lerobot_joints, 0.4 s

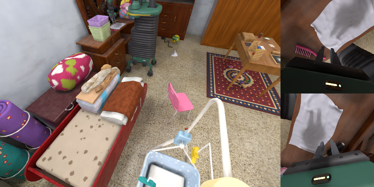R joints 4 69 29 71 -37 52 -91, 573 -83 868, -5 -3 -100, 82 57 -6, 24. L joints -10 52 7 103 -5 28 -36, 465 73 868, -5 -4 -100, -82 -57 7, 24. Torso joints 730. Base. Camera -514 2032 1579, 17 -63 -76, -96 -26 1
{"right_j1.pos": 3.5, "right_j2.pos": 69.0, "right_j3.pos": 29.2, "right_j4.pos": 71.1, "right_j5.pos": -37.1, "right_j6.pos": 52.4, "right_j7.pos": -90.9, "right_grip.pos": 22, "left_j1.pos": -9.9, "left_j2.pos": 52.0, "left_j3.pos": 6.7, "left_j4.pos": 102.8, "left_j5.pos": -5.4, "left_j6.pos": 27.8, "left_j7.pos": -36.3, "left_grip.pos": 22, "t1.pos": 730.4, "forward.pos": 0.0, "left.pos": 0.0, "turn_left.pos": 0.0}

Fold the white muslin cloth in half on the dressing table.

{"right_j1.pos": 8.9, "right_j2.pos": 63.7, "right_j3.pos": 25.9, "right_j4.pos": 80.1, "right_j5.pos": -33.7, "right_j6.pos": 46.1, "right_j7.pos": -79.1, "right_grip.pos": 22, "left_j1.pos": -9.2, "left_j2.pos": 54.9, "left_j3.pos": 9.5, "left_j4.pos": 94.3, "left_j5.pos": -11.7, "left_j6.pos": 33.6, "left_j7.pos": -47.2, "left_grip.pos": 22, "t1.pos": 730.4, "forward.pos": 0.0, "left.pos": -0.1, "turn_left.pos": 0.0}
